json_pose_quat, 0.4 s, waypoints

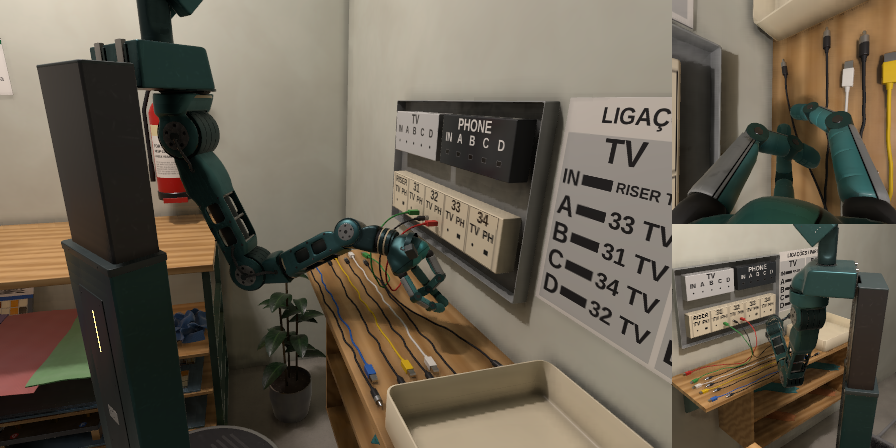R 286 -547 101, 9 -72 -68, -19 66 -73, 27, tips 0 30 107, 16 9 152, -15 9 153. Base. Camera -421 -826 493, 75 60 -30, 63 -78 1
{"arm": {"position": [0.286, -0.547, 0.101], "rotation": [0.001, -0.104, 0.912, -0.398], "gripper": 0.027, "thumb": [0.000, 0.030, 0.107], "index": [0.016, 0.009, 0.152], "middle": [-0.015, 0.009, 0.153]}, "base": [0.000, 0.000, 0.000]}

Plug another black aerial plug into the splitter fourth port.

{"arm": {"position": [0.276, -0.635, 0.047], "rotation": [-0.039, 0.094, 0.928, -0.359], "thumb": [0.000, 0.030, 0.106], "index": [0.015, 0.009, 0.152], "middle": [-0.016, 0.009, 0.152]}}
